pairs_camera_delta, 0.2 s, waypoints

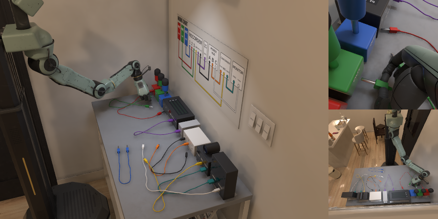R -112 -79 2193, 22 58 78, 23 75 -62, 1, tips 22 40 128, 27 68 131, 8 54 75, -14 52 67. Base. Camera 1894, -1 -85 -52

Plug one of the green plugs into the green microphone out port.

position x=+1 y=+0 z=+0 rotation rx=+0.0 ry=-1.2 rz=+3.9 grip=-1 thumb thumb_x=+3 thumb_y=+16 thumb_z=-8 index index_x=+0 index_y=-16 index_z=-10 middle middle_x=+0 middle_y=+0 middle_z=+1 ring ring_x=+0 ring_y=+0 ring_z=+0 | base forward=+1 left=+0 turn_left=+0.0
